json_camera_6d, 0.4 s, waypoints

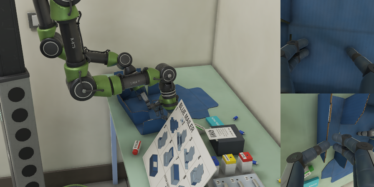R 97 100 1796, -17 57 80, -49 -75 44, 4, tips 0 -3 139, 12 17 146, -12 18 147. L 25 41 2035, 34 72 61, 38 49 -79, 76, tips 0 48 145, 12 -46 147, -12 -46 146. Base. Camera 1043, 0 -87 -48
{"right": {"position": [0.097, 0.100, 1.796], "rotation": [-0.854, 0.317, -0.412, -0.490, -0.755, 0.436], "gripper": 0.004, "thumb": [0.000, -0.003, 0.139], "index": [0.012, 0.017, 0.146], "middle": [-0.012, 0.018, 0.147]}, "left": {"position": [0.025, 0.041, 2.035], "rotation": [0.862, -0.495, 0.107, 0.378, 0.487, -0.788], "gripper": 0.076, "thumb": [0.000, 0.048, 0.145], "index": [0.012, -0.046, 0.147], "middle": [-0.012, -0.046, 0.146]}, "base": [0.000, 0.000, 0.000]}

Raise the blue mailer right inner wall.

{"right": {"position": [0.082, 0.098, 1.833], "rotation": [-0.850, 0.309, -0.427, -0.489, -0.766, 0.417], "gripper": 0.023, "thumb": [0.000, -0.023, 0.147], "index": [0.012, 0.018, 0.146], "middle": [-0.012, 0.018, 0.146]}, "left": {"position": [0.023, 0.055, 2.042], "rotation": [0.866, -0.488, 0.108, 0.374, 0.492, -0.786], "gripper": 0.083, "thumb": [0.000, 0.056, 0.146], "index": [0.012, -0.046, 0.147], "middle": [-0.012, -0.042, 0.148]}, "base": [0.000, 0.000, -0.001]}
